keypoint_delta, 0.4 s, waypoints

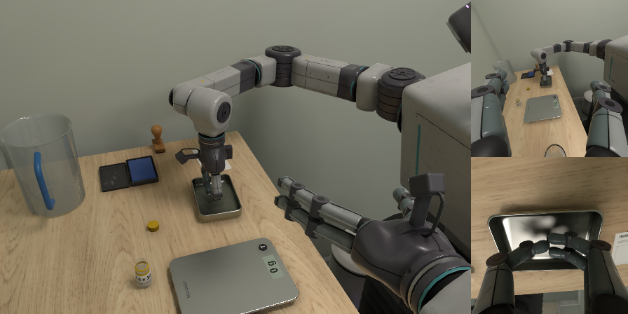R -55 657 827, 0 100 0, -24 0 97, 0, tips 0 -10 129, 12 6 130, -12 6 130. L 127 311 387, -24 18 95, 96 18 21, 126, tips 0 75 145, 12 -74 147, -12 -74 147. Camera 676, 0 55 83, 100 0 0

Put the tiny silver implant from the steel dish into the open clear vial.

R508464488466496487464496486t500502499i500498499m500498499 L500500500
